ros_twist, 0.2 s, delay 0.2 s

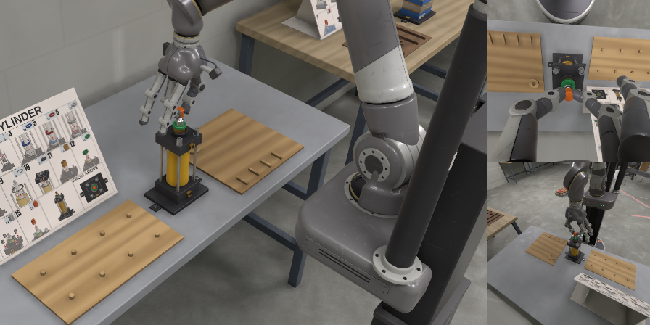R 586 31 271, 2 3 -100, 1 100 3, 6, tips 0 -16 174, 30 95 176, 0 13 177, -30 94 176. Base. Camera -253 967 1101, 44 -65 -62, -78 -62 10

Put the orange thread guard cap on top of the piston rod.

twist: {linear: {x: 0.000, y: 0.000, z: 0.000}, angular: {x: 0.00, y: 0.00, z: 0.00}}
gripper: {position: 0.006}
thumb: {thumb_x: 0.000, thumb_y: -0.074, thumb_z: 0.025}
index: {index_x: 0.000, index_y: 0.021, index_z: -0.010}
middle: {middle_x: 0.000, middle_y: 0.110, middle_z: 0.046}
ring: {ring_x: 0.000, ring_y: 0.021, ring_z: -0.010}
cmd_vel: {linear: {x: 0.000, y: 0.000}, angular: {z: 0.00}}
